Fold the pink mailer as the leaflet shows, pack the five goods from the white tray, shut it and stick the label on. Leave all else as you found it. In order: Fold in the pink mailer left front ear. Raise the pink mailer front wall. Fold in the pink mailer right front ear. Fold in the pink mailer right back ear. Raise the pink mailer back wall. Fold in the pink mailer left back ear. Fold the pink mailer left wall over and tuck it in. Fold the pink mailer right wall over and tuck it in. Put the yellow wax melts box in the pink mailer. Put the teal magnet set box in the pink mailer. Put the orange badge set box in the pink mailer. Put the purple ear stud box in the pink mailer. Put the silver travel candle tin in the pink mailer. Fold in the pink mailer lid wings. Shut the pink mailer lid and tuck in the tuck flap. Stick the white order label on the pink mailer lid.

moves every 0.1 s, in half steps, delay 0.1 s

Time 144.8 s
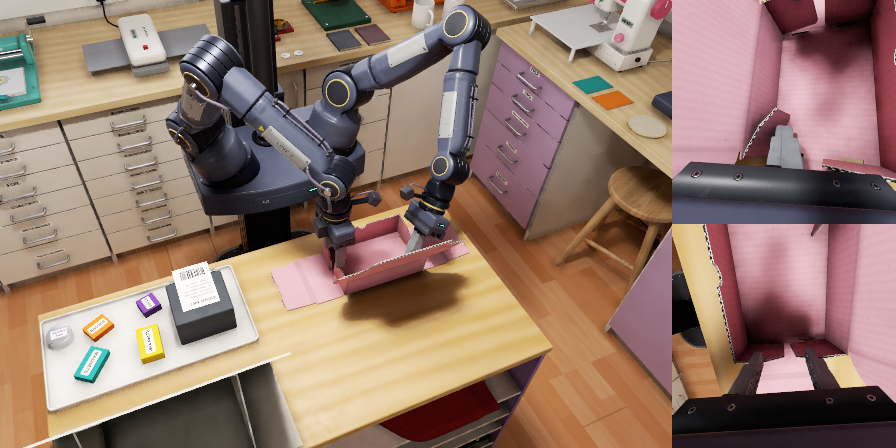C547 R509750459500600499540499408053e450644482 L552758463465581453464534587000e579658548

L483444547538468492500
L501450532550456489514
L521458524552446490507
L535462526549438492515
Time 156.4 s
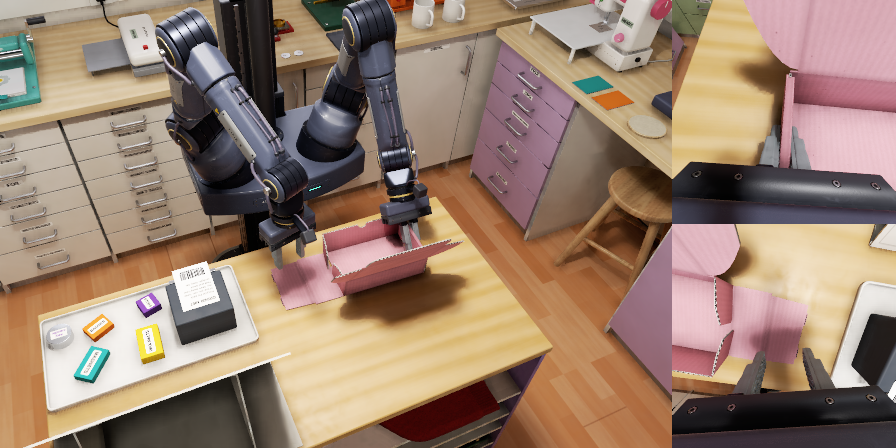C547 R483743448500600499417500444046e438636491 L557761471523577441407500463009e524641521

R424568470500518500500
R450550480500504500500
R479520492
hold
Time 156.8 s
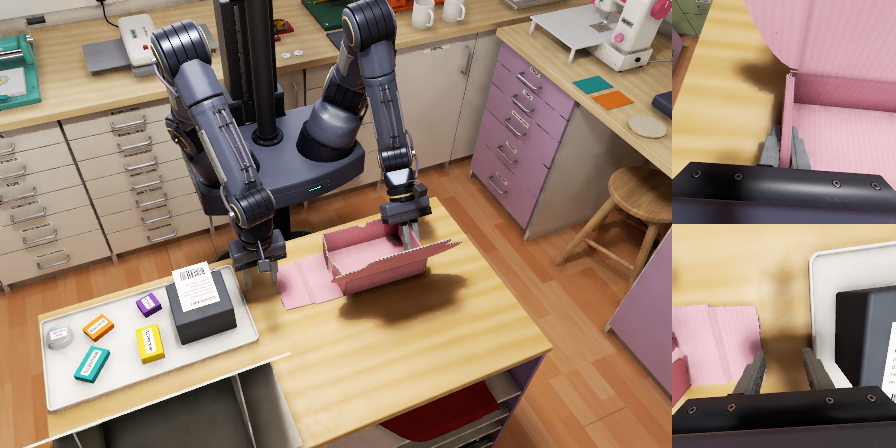C547 R468754442501600500407500463046e437639485 L557761471523577441407500463009e524641521

hold
hold
hold
R502500499
hold
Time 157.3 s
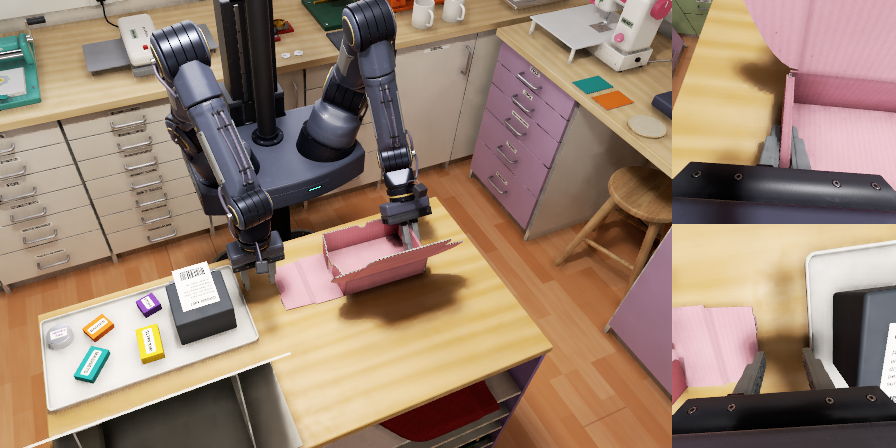C547 R468755442500600499407500463046e437639485 L557761471523577441407500463009e524641521

hold
hold
R501530502
R499558503501500502500
R499554503
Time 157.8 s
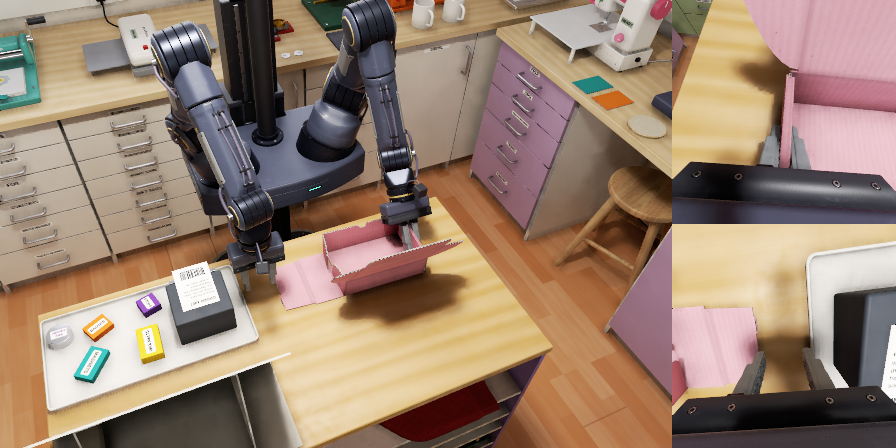C547 R468756442500600499407500463046e438639484 L557761471523577441407500463009e524641521

R500528500
R503514501
R503510501
R505506502
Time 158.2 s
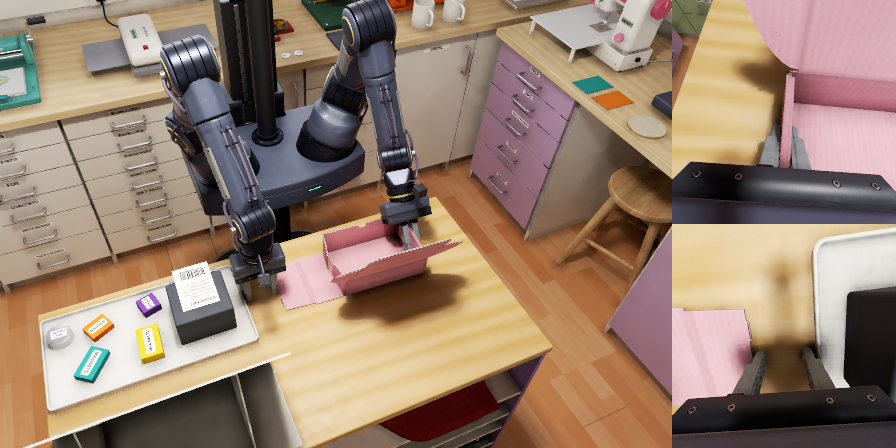C547 R468764442500600500407500463046e441643480 L557761471523577441407500463009e524641521

R511504504
R518504507
R524504509
R519504509
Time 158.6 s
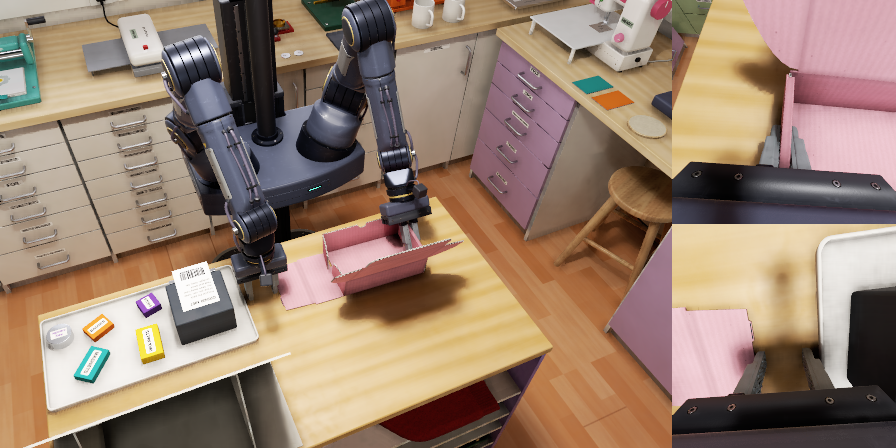C547 R469765443500600500407500463045e442643480 L557761471523577441407500463009e524641520

R516502506
R516500506501500497500
R516496506
R516490506
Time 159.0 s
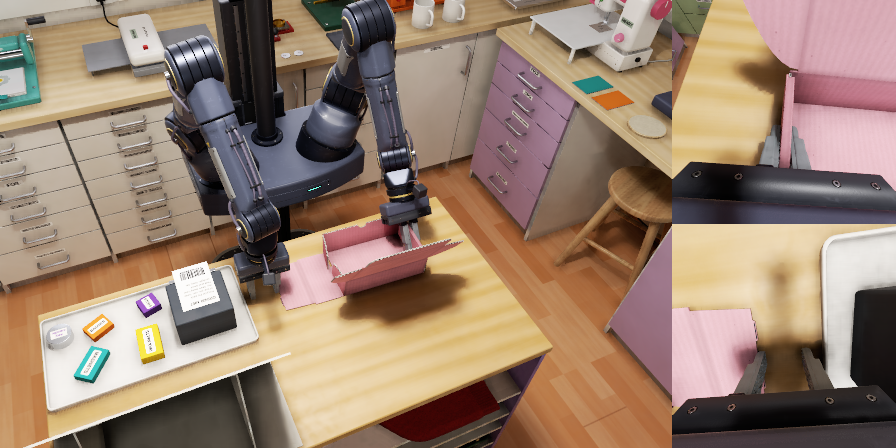C547 R470765443499600500407499464044e443643481 L557761471523577441407500463009e524641520

R518482507
R518474507
R519468509
R524462509e494484522
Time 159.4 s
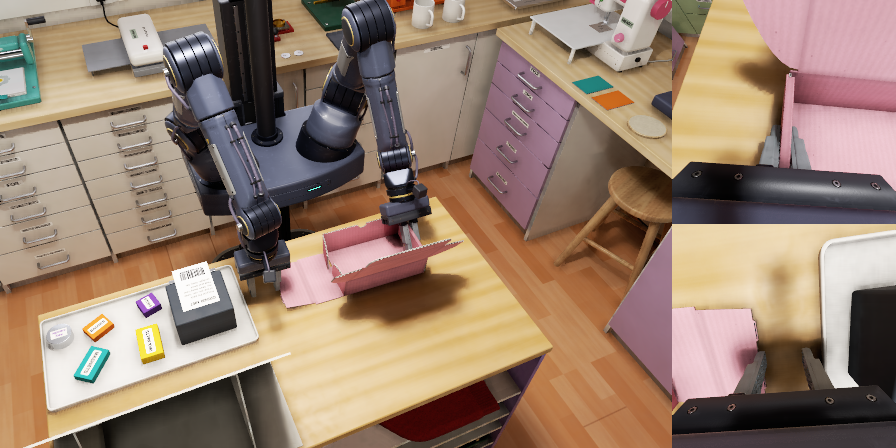C547 R470762443498600500407498464045e442642482 L557761471524577441407500463009e524641521

R527460512
R532462512
R526472510
R498492501
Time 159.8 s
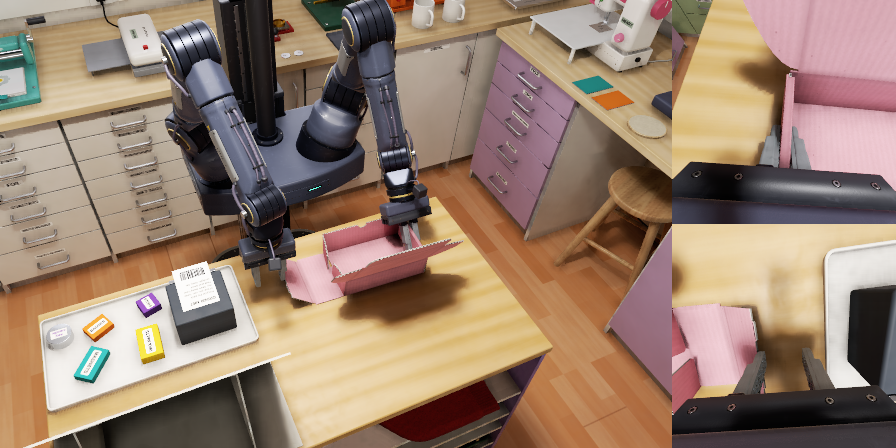C547 R474754444499600500407499464045e441638487 L557761471524577441407500463009e524641520

R469510489
R458536483
R463552485
R477540492
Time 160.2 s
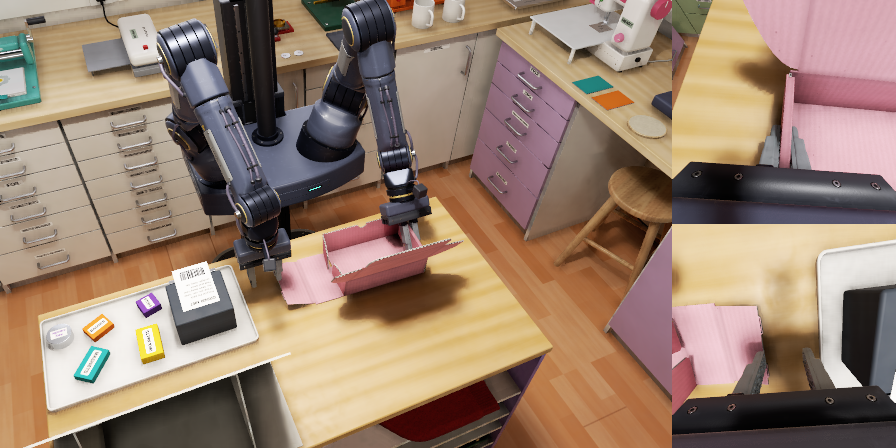C547 R470755443500600500407500463046e439639485 L557761471524578441407500463009e524641520

hold
R500500500
hold
R500502500
R503516501
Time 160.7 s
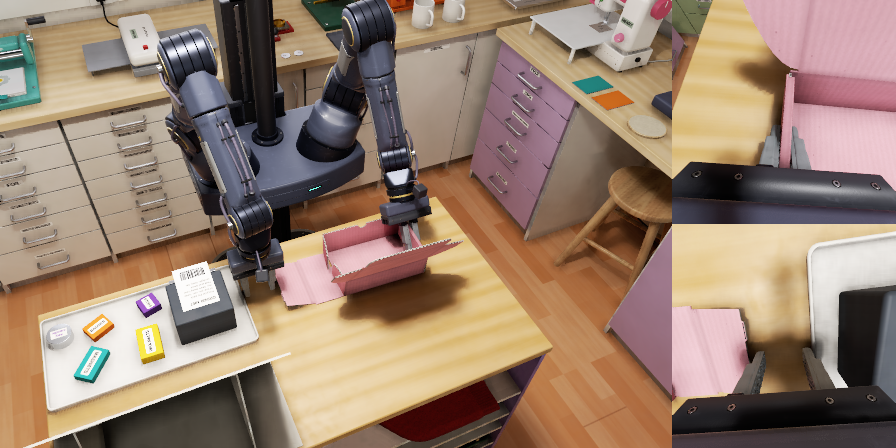C547 R467761442500600500407500463046e440641482 L557761471524578441407500463009e524641520

R505530502
R518524507
R529506511
R532484512
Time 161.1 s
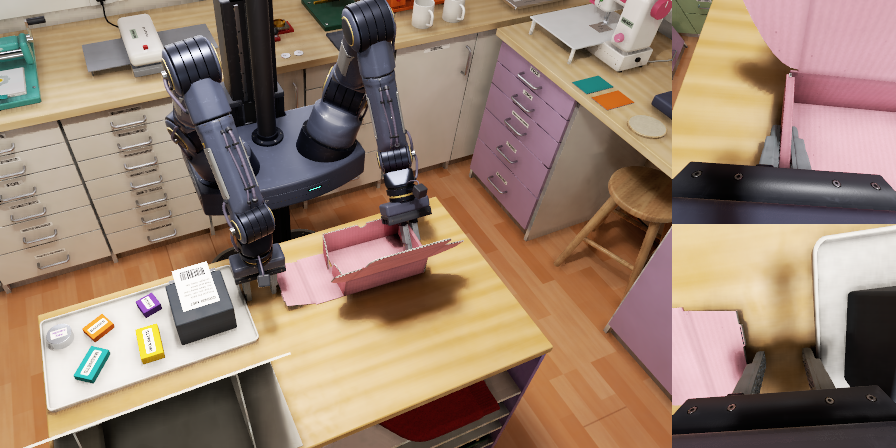C547 R468765442500600500407500464046e442643480 L557761471524578441407500463009e524641520

R521470508502500495500
R524470511511500471500
R527478512524500444500
R533490516529500431500
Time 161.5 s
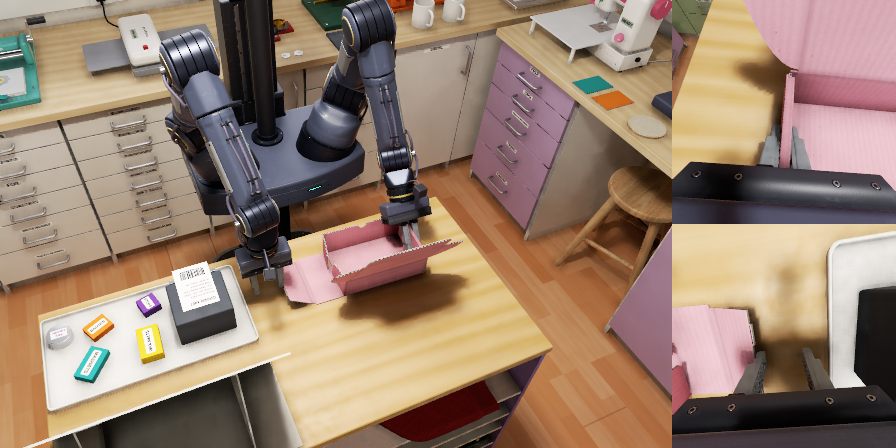C547 R473760444507600503407508464045e438641481 L557761471523578441407500463009e524641520

R540496517527500432500
R545498518520500446500
R544496516514500461500
R547488517512500467500
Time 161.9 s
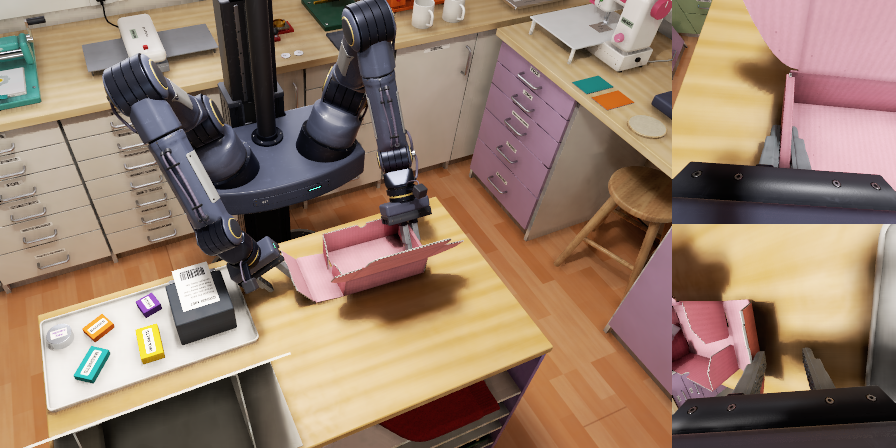C547 R481759447550584520421554470046e416649471 L557761471523578441407500463009e524641521

R553480523513500466500
R556476524512500467500
R556476524511500471500
R553480523509500481500
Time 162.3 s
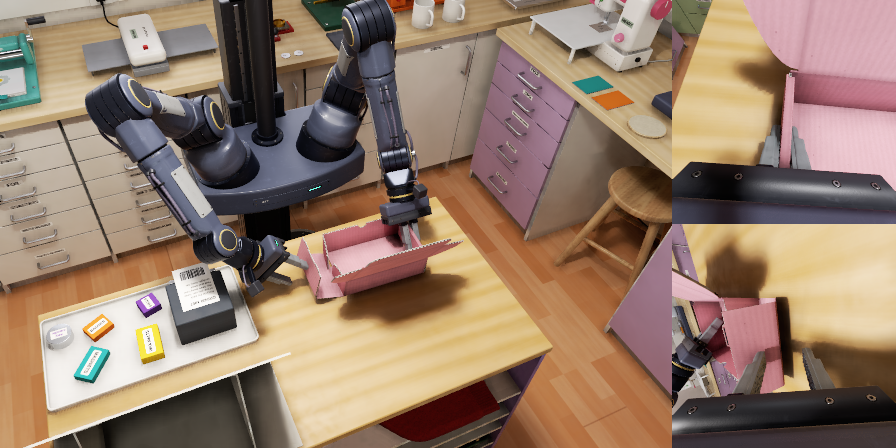C547 R490755451568568527437573475046e409656465 L557761471524578441407500463009e524641520

R551486522504500489500
R549490522501500497500
R546494519498500505500
R540498517494498516500
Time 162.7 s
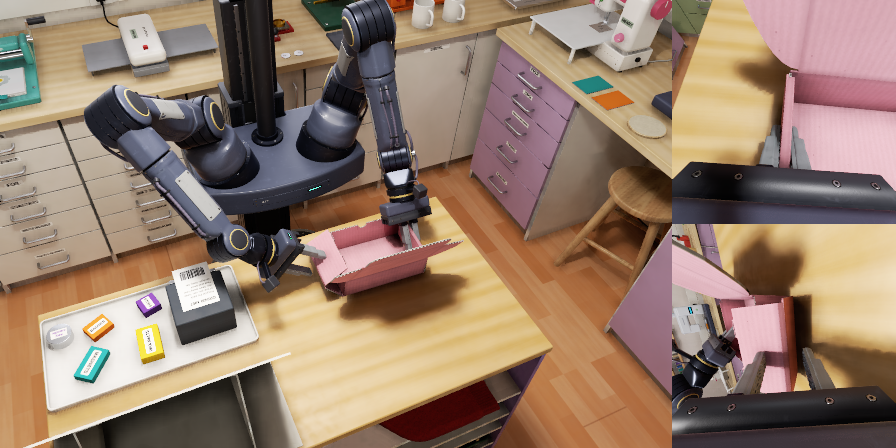C547 R501751455575560529444580478046e410659463 L557761471524578441407500463009e524641520

R535500515490498526500
R530500513486500539500
R524500511481500547500
R519506509477500553500
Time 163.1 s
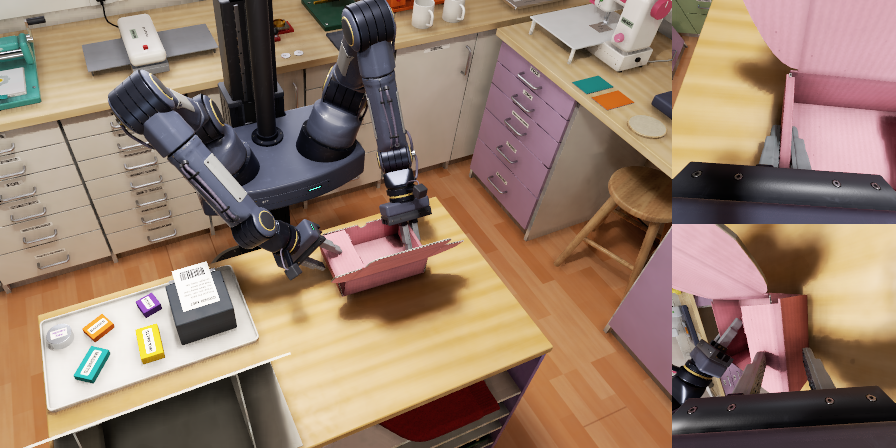C547 R508751458563573525432568474046e423652468 L557761471524578441407500463009e524641520

R514512507475500559496
R505516502477500558500
R498520496476500554485
R495524489463504545500
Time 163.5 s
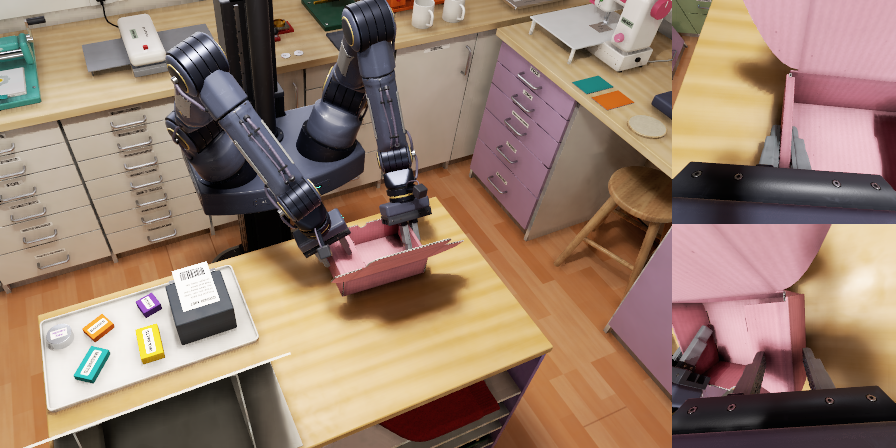C547 R511753459531594513412533465046e447643483 L557761471523578441407500463009e524641520

R495522483446506532482
R499518477435506511500
R506514473431502486493
R506510473431500476500
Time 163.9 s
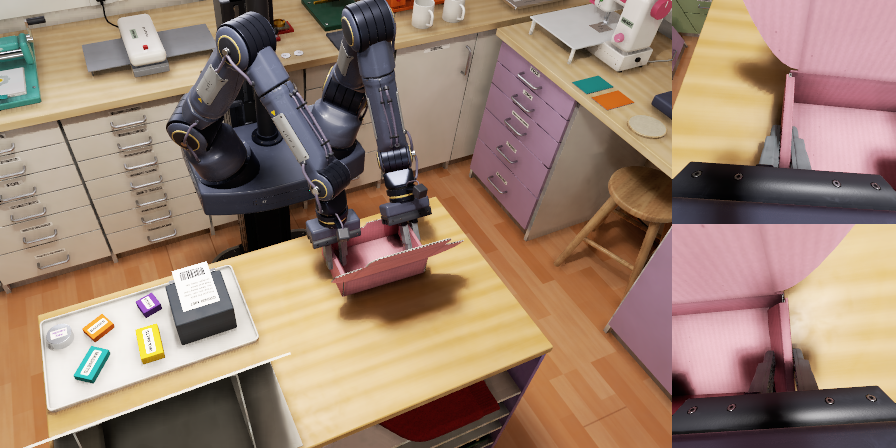C547 R510757457509598480407501464022e466641503 L557761471524578442407500462009e524641520

R509504476433500472492
R507498482454500481500
hold
R508508492492500497500
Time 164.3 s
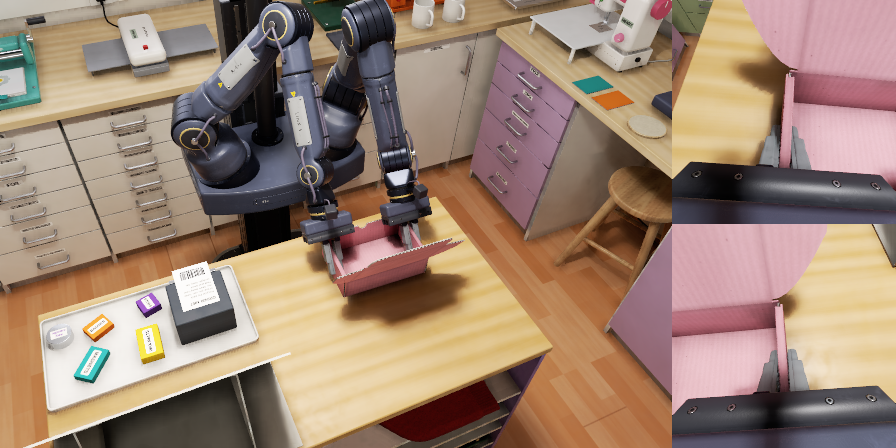C547 R510758453523579443407500463009e483649531 L557761471524578442407500462009e523642520

R508518494
R507526495
R507534497
R507534497
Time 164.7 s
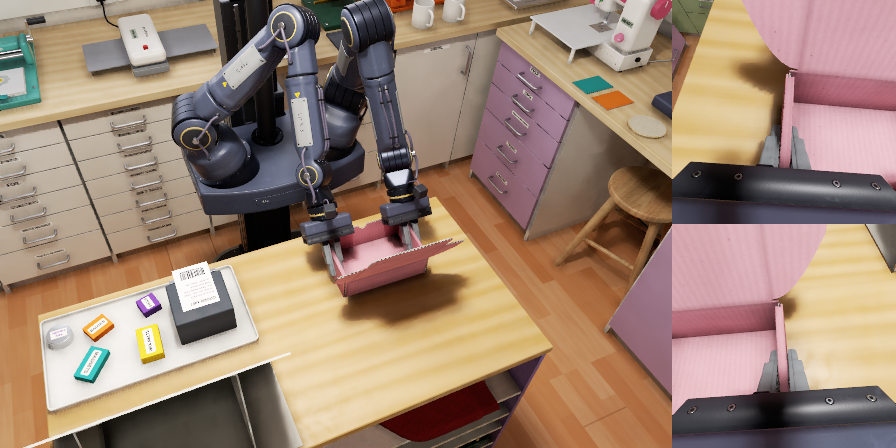C547 R511759452524576440407500463009e486652533 L557761471524578442408500462009e523642520

R506534499
R506528498
R507520497
R507516497
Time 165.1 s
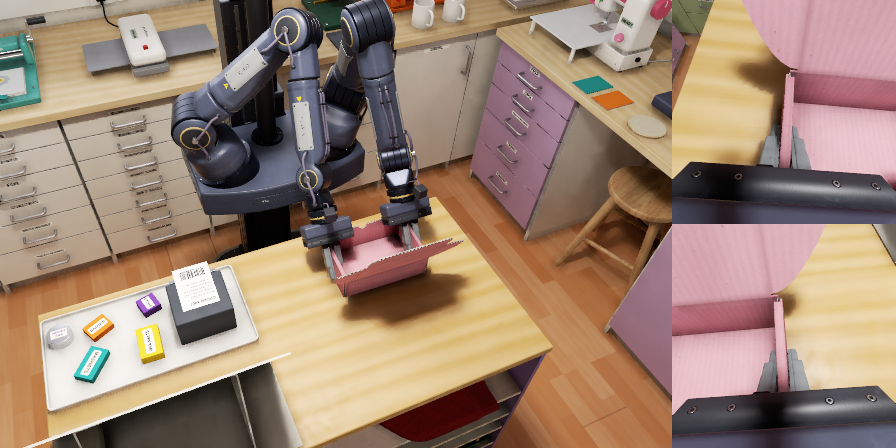C547 R511761452523577441407500463010e487653532 L557761471524578442408500462009e523642520

hold
hold
hold
R507516497497502499513 L500516496497500499513
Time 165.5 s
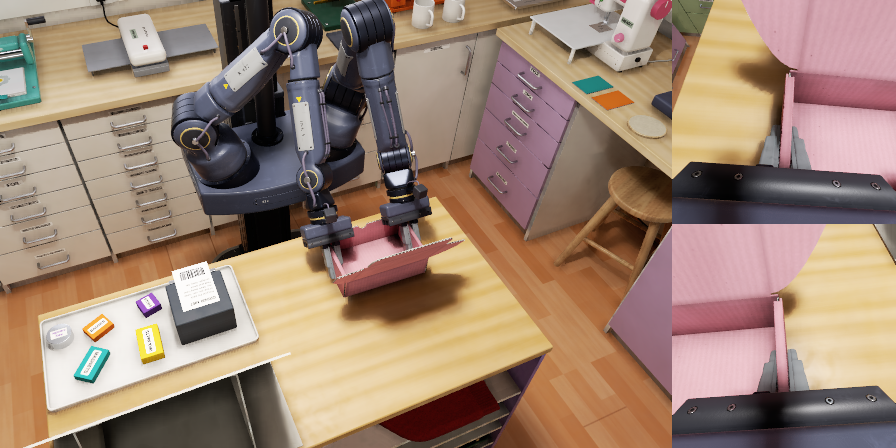C547 R511761452523577441407500463009e487653532 L557761471524578442408500462009e523642520

hold
hold
hold
hold
